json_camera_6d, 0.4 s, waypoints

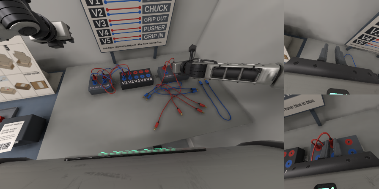R 194 -183 575, -16 -40 90, 98 -17 10, 12. L -330 -239 417, -18 -28 94, 97 -20 12, 23. Base. Head -3 57. Camera 462, 0 -54 -84
{"right": {"position": [0.194, -0.183, 0.575], "rotation": [-0.108, -0.901, -0.420, 0.981, -0.166, 0.104], "gripper": 0.012}, "left": {"position": [-0.330, -0.239, 0.417], "rotation": [-0.150, -0.940, -0.305, 0.973, -0.195, 0.124], "gripper": 0.023}, "base": [0.000, 0.000, 0.000], "head": [-0.059, 1.001]}

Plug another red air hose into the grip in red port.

{"right": {"position": [0.195, -0.182, 0.573], "rotation": [-0.109, -0.905, -0.412, 0.981, -0.166, 0.105], "gripper": 0.000}, "left": {"position": [-0.330, -0.239, 0.417], "rotation": [-0.150, -0.940, -0.305, 0.973, -0.195, 0.124], "gripper": 0.023}, "base": [0.000, 0.000, 0.000], "head": [-0.057, 0.998]}
